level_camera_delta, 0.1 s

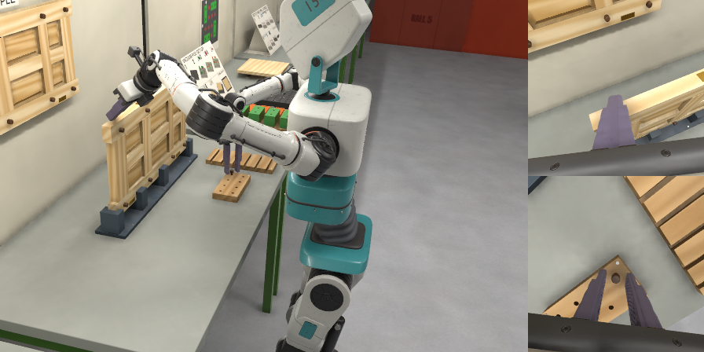R -65 892 1831, 0 100 0, 86 0 51, 32. L -400 572 1486, -63 70 35, 48 0 87, 0. Base. Camera 939, 3 45 89, 100 -6 0

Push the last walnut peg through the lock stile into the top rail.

R499500500500500500468 L499506499499500499500 B500500500
